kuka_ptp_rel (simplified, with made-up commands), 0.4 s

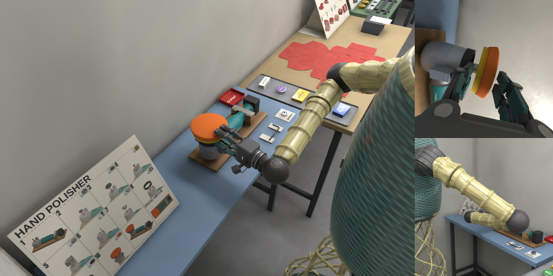R joints 46 43 83 128 -48 98 8, 607 -112 156, 99 -14 0, 0 0 100, 50. Torso joints 805. Base. Camera 162 527 929, 44 -55 -71, -80 -59 -4

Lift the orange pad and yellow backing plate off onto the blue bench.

PTP_REL {A1 0.00, A2 -0.01, A3 -0.01, A4 0.00, A5 0.03, A6 0.07, A7 0.04}
GRIP(0.0)
